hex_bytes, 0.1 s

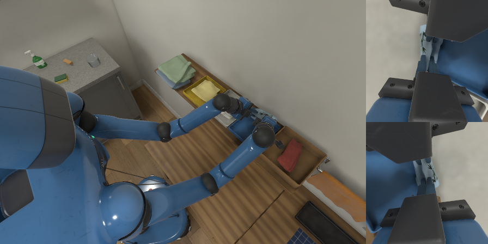R 317 740 456, 35 64 69, 53 -74 42, 4. L 278 740 509, 75 64 18, -53 74 -42, 9. Base. Camera 1138, -7 84 54, 100 9 0

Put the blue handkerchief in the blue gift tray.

8017B37F881E7F9803F198078497F67D78027EEF04800800800
